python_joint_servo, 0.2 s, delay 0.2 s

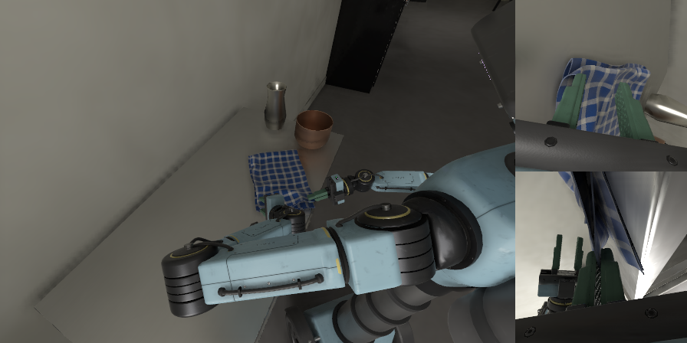R joints 34 18 -73 85 -64 23 -160, 367 139 33, 7 97 -22, -23 -20 -95, 3. L joints 46 77 -96 137 -13 -68 2, 365 331 75, 79 13 -59, 61 -11 79, 33. Torso joints 409. Camera -74 482 743, 65 -20 -73, -30 -96 -1
right.servo_j([0.587, 0.316, -1.271, 1.478, -1.119, 0.406, -2.794])
right.gripper.move(0.003)
left.servo_j([0.802, 1.348, -1.668, 2.392, -0.234, -1.189, 0.026])
left.gripper.move(0.033)
torso.move(0.409)

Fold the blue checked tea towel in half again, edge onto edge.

right.servo_j([0.522, 0.299, -1.206, 1.457, -1.115, 0.457, -2.961])
right.gripper.move(0.000)
